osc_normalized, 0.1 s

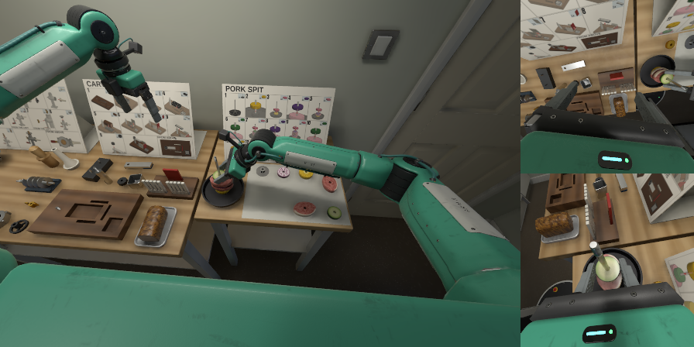R 523 179 102, -1 70 -71, 100 1 0, 45. L 600 403 282, 0 0 -100, -33 -94 0, 110. Base. Head 5 52. Camera 131 8 622, 62 5 -79, 8 -100 0

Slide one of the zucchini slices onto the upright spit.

[0.001, 0.000, -0.020, 0.000, 0.000, 0.000, 0.28, 0.000, 0.000, 0.000, 0.000, 0.000, 0.000, -1.00, 0.000, 0.000, 0.000, 0.000, 0.000]
